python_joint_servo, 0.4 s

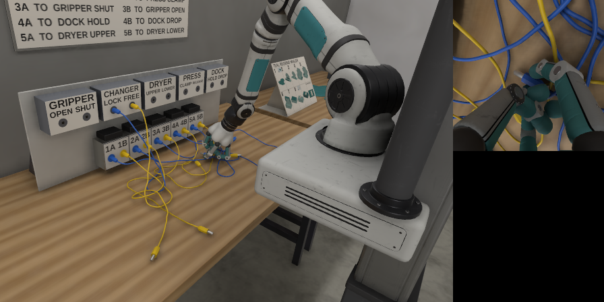R joints 29 55 105 -85 -20 -99, 611 -201 19, 48 13 -87, -83 38 -40, 32, tips 0 29 99, 15 -6 147, 16 22 108, -10 13 147, 15 4 119. Torso joints 784. Base. Camera -81 675 593, 51 -74 -45, -80 -60 9
arm.servo_j([0.499, 0.956, 1.827, -1.482, -0.355, -1.736])
arm.gripper.move(0.032)
arm.move_thumb(0.000, 0.029, 0.099)
arm.move_index(0.015, -0.006, 0.147)
arm.move_middle(0.016, 0.022, 0.108)
arm.move_ring(-0.010, 0.013, 0.147)
arm.move_little(0.015, 0.004, 0.119)
torso.move(0.784)
base.move(0.000, 0.000, 0.000)

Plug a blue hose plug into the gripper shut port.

arm.servo_j([0.511, 0.965, 1.830, -1.487, -0.378, -1.780])
arm.move_thumb(0.000, 0.028, 0.100)
arm.move_index(0.015, -0.005, 0.147)
arm.move_ring(-0.009, 0.013, 0.147)
arm.move_little(0.016, 0.006, 0.116)
